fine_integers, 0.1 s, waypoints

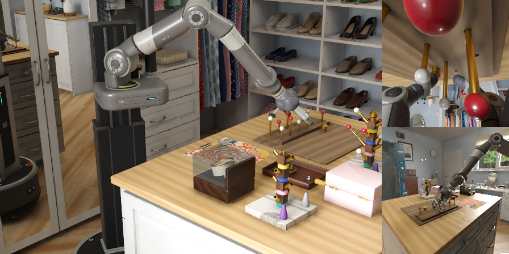R 322 741 65, 7 70 -71, -99 10 0, 27, tips 0 -26 176, 30 122 159, 0 24 178, -30 125 157. Base. Camera 2204 -436 823, -89 31 -34, 33 94 -2
32152,74146,6507,-16561,18395,6863,2746,0,-2638,17566,3034,12211,15935,0,2438,17819,-3034,12490,15671,0,0,0

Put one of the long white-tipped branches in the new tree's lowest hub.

32152,74146,6507,-16530,18377,6850,2339,0,-2238,17566,3034,12479,15727,0,2038,17819,-3034,12483,15679,15,0,3
